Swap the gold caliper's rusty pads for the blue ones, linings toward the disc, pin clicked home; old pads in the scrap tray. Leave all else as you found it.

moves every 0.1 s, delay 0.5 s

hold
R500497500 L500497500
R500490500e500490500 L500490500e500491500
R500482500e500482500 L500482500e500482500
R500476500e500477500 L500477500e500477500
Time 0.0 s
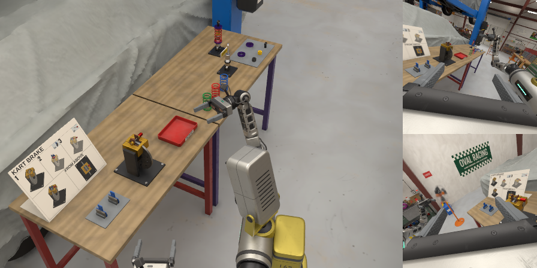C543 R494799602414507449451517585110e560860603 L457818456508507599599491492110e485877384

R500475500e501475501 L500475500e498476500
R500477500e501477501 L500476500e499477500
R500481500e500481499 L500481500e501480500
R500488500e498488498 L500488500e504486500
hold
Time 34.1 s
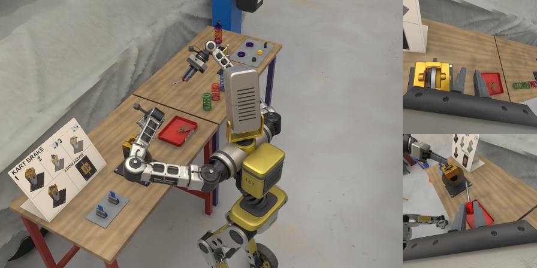C543 R472818698436562454442500581016e553827687 L421834632455568558566482573019e429806530

L496523495
L498522499
L500514500
hold
hold
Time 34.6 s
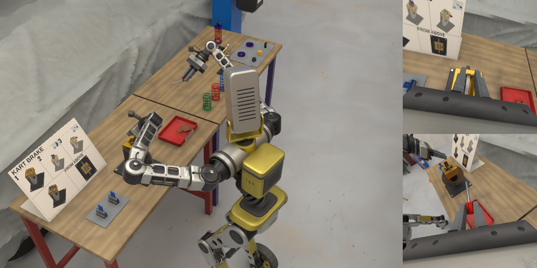C543 R472818698436562454442500581016e553827687 L408840618436567538551499586019e429807527

hold
L500500500500499500481
hold
L500500500500500500500
hold
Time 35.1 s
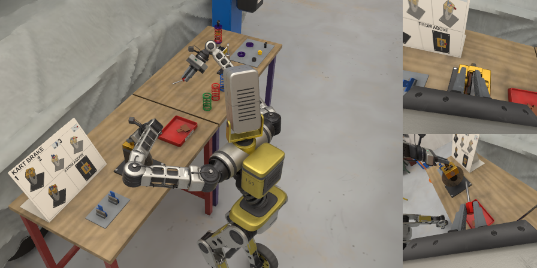C543 R472818698436562454442500581016e553827687 L408847618436567537550500587019e429809527

L500492500
L500479500
L500467500
L500463500
L505465507e504482508
L514472518
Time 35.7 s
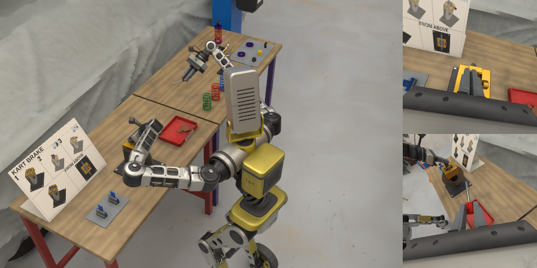C543 R472818698436562454442500581016e553827687 L408847618435567536549500587004e429809527

L523482529
L529492538
L532499543
L534503545501501500500
L533508545502503499500e511496543
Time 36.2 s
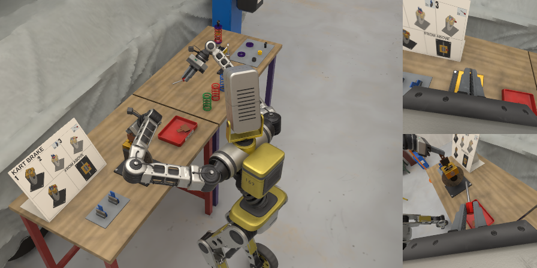C543 R472818698436562454442500581016e553827687 L409831620436567536549500587004e431801531

L530515545503505497500e510502538
L526524544505508496500e506511530
L523531542507510495500
L519537539508512493500
L516541537508514492500
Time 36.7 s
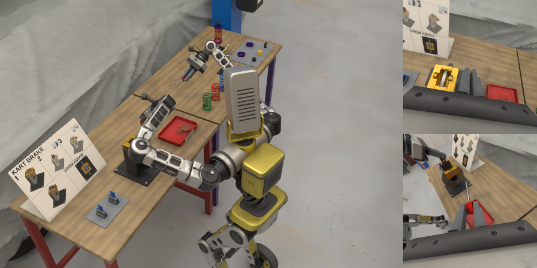C543 R472818698436562454442500581016e553827687 L424828638436567537549500587004e434797551

L513544534509514492500
L512546533510514492500
L512546532510515492500
L512545532509515492500e501533507
L511540529508513493500
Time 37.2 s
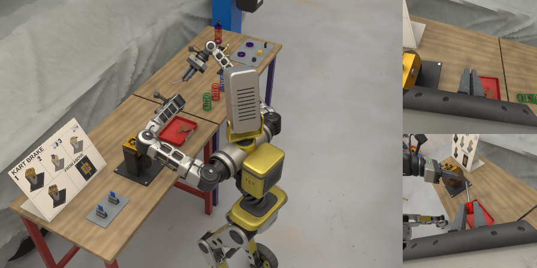C543 R472818698436562454442500581016e553827687 L440844663450568554563486577004e437808568

L509532523507511495500
L506521514505507497500
L502509505503503498500
hold
hold
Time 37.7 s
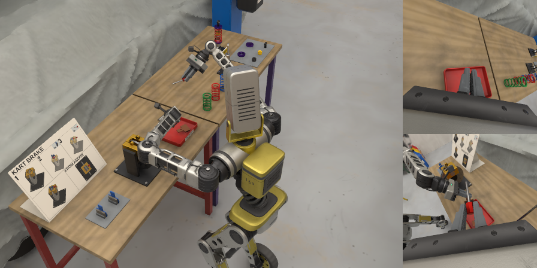C543 R472818698436562454442500581016e553827687 L447868680477564573576464555004e438826572

hold
L499508500
L499515500
L500519500
L500518500
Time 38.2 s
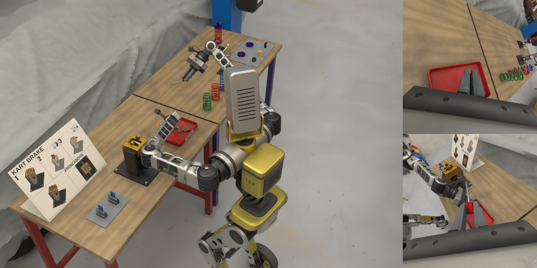C543 R472818698436562454442500581016e553827687 L449875685486560579578458546004e439831573

L500517499
L500515499
L500509500
hold
L500500500
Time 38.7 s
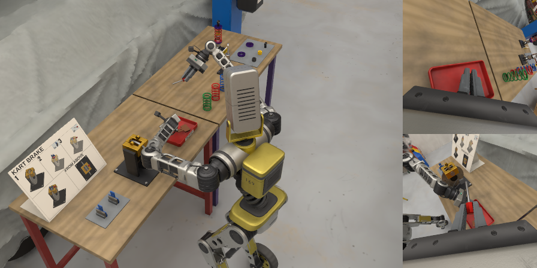C543 R472818698436562454442500581016e553827687 L449882685486560579578458546004e440836573

hold
L500500500500500500540
L500500500500500500540
L500500500500500500531
hold
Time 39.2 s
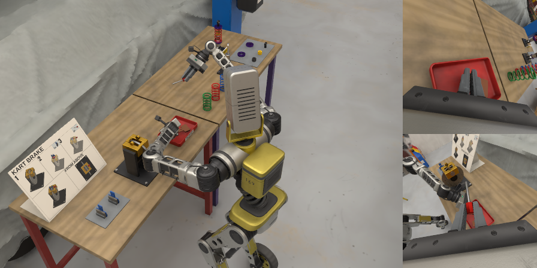C543 R472818698436562454442500581016e553827687 L449887685487560579578458546004e441838573

L500497499
L501485494e494486494
L502470487e489479487
L503460478e486477480
L503457470e484474472
L502457464
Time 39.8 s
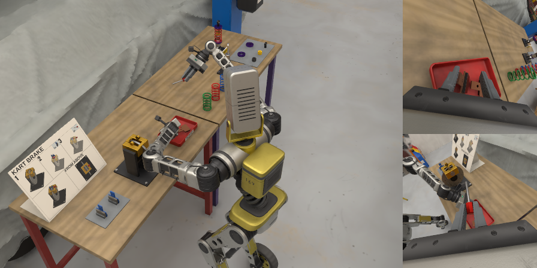C543 R472818698436562454442500581016e553827687 L449887685487560579578458546047e440838573

L502459460
L502460459
L501462459499500500500
L500463458e495476461
L498465455498499501500
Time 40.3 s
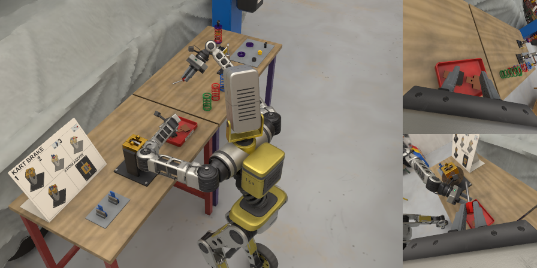C543 R472818698436562454442500581016e553827687 L450871676486560579578458546046e434828565

L493470452497496502500
L487476450496494503500
L482483448494492504500
L478490446493490506500e507491457
L474496446492489507500e509494458
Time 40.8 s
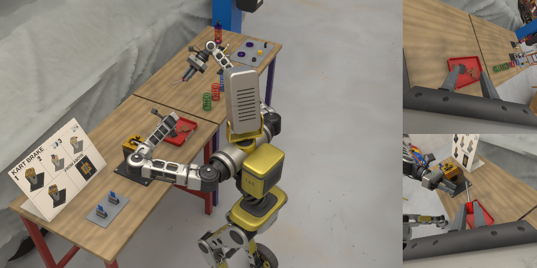C543 R472818698436562454442500581016e553827687 L450848652486560578578458546046e428814541

L471500446492488507500
L470503446491487507500
R498501498 L469503446491486507500
R491504489499498500500 L469505447491487507500
R482508478499496501500 L469508448492488507500
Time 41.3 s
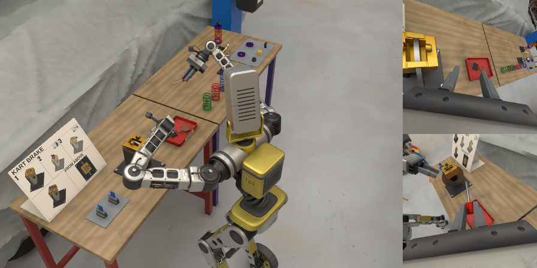C543 R472818698436562454442500581016e553827687 L440838625470565570574469560046e430809518

R474511468499494501500 L467514450493489506500
R470513462499493501500 L466521454494490505500
R469514460499492501500 L466527461495493504500
R469514460499492502500 L466533466496495503500
R469514461498493502500 L467537472
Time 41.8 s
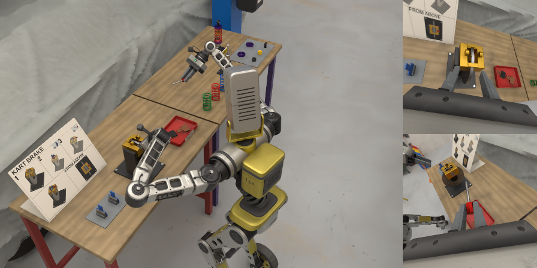C543 R471819696436561453441500581016e552828687 L425839600449568553562486577046e435813502

R468514461498493501500 L468541477
R468514461499492501500 L468543480
R470513462499493502500 L469542481
R475511468499494502500 L475535484
R482509476499496501500 L481526488
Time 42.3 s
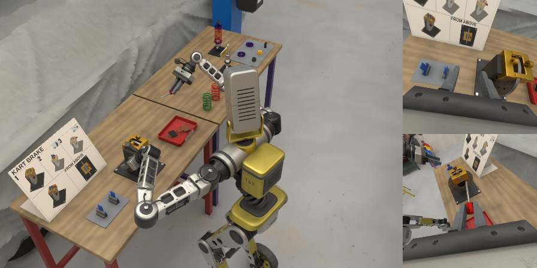C543 R453826675442559443430500571016e538834680 L405853576436567537550500587046e446823483

R490504487500498500500 L489514494
hold
hold
hold
L500500500
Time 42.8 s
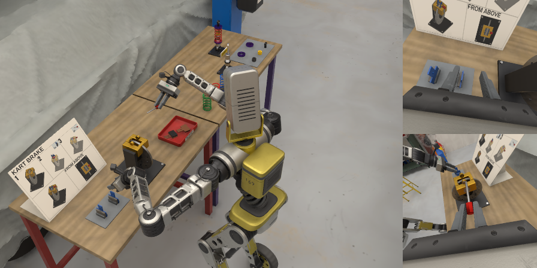C543 R437833656449556435421500561016e525834670 L389874567436567537550500587046e449825480

hold
L498505501
L495514504500499500500
L494520505
L496520503
L499515500
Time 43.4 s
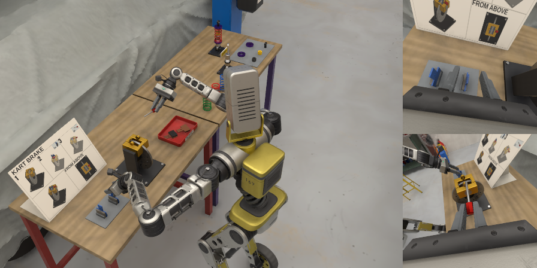C543 R435834654450556434421500561016e525834669 L387876566436567537550500587046e449825480

R500500500 L500508500
hold
hold
hold
L500499500500500500460
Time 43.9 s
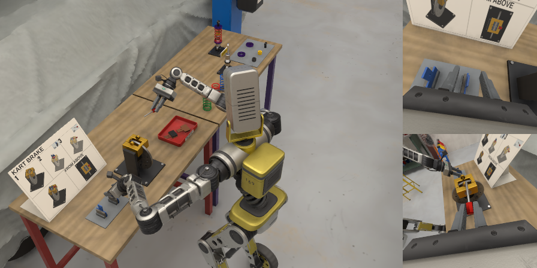C543 R435834655450556434421500561016e525834669 L385884568435567536549500587046e446826484

L500499500500500500460
L500500500500500500471
L500500500
L500492500
L500479501
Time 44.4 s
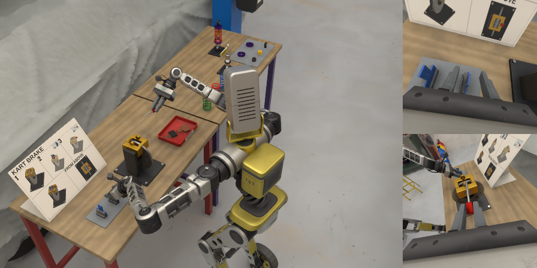C543 R435834655450556434421500561016e525834669 L385885568435567536549500587029e446826484

L502466506
L506459515
L508456523
L509454528
L509454529
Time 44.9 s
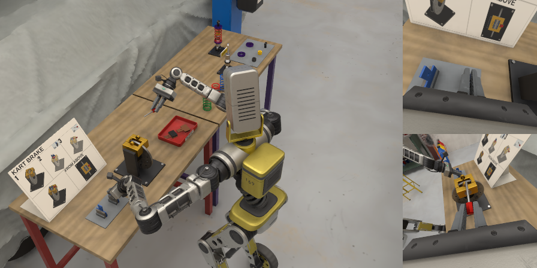C543 R435834655450556434421500561016e525834669 L385883568436567536549500587004e446826484

L510454530
L510454530e482485528
L510454530
L511455532
L514459536
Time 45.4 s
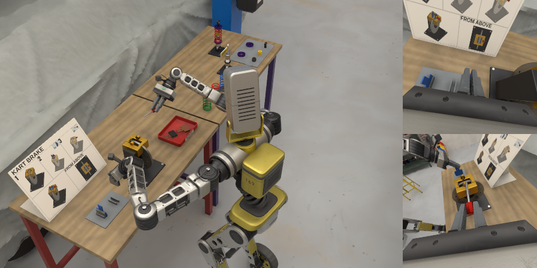C543 R435834655450556434421500561016e525834669 L390858579436567536549500587004e442823489

L517466540
L520475544
L522485547e491481547
L524493548e494484549
L521501542e497490543
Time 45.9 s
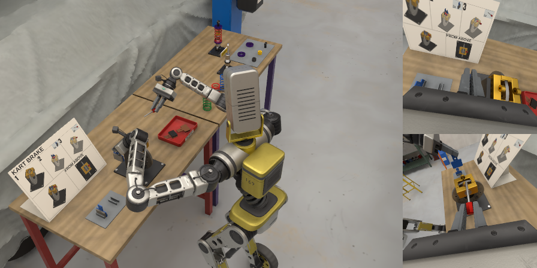C543 R435834654450556434421500561016e525834669 L396834596436567536549500587004e433814506

L516509531e499496532
L509515517
L504520507
L501517501
L500508500
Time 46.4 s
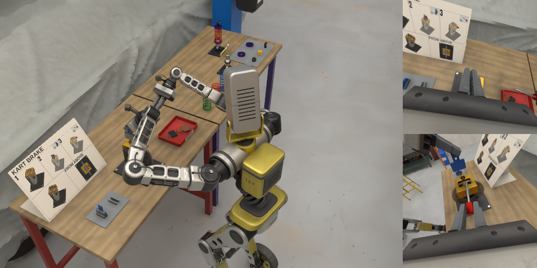C543 R435834655450556434421500561016e525834669 L408827618436567536549500587004e429806526

hold
hold
hold
L501502501
L502504502
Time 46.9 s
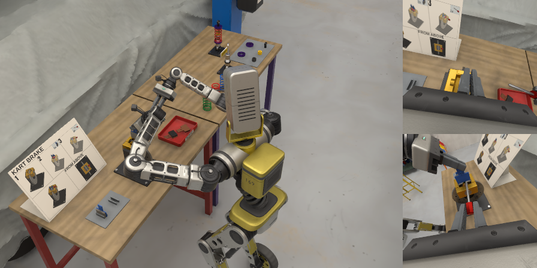C543 R435834655450556434421500561016e525834669 L411835624435567536549500587004e429808535

L502506502
L501507501
L500509500
L500511500
L500514500
L499517500
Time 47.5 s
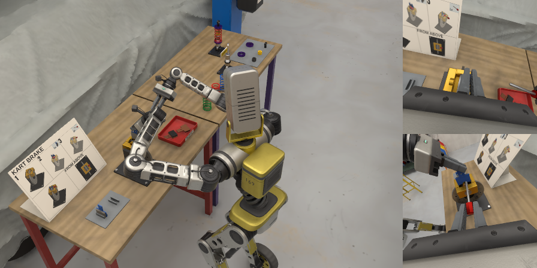C543 R435834655450556434421500561016e525834669 L412836625435567536549500587004e429808536

L500515499
L500513499
L500509500
L500506500
hold
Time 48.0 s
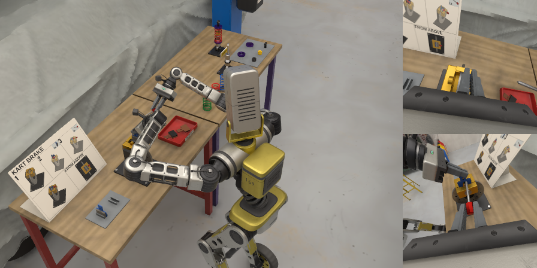C543 R435834655450556434421500561016e525834669 L412843625435567536549500587004e428811536

hold
L500501500500500500540
L500501500500500500540
L500500500500500500531
hold
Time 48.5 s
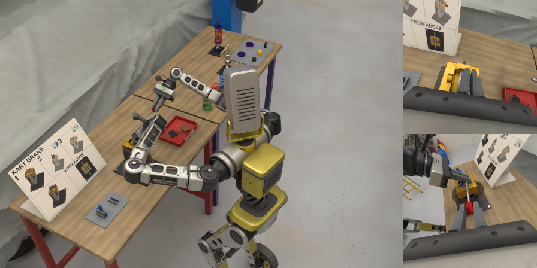C543 R435834655450556434421500561016e525834669 L412847625435567536549500587004e428814535

L500497499
L499484497
L496472491
L489476474e503491472
L482488457e505499454
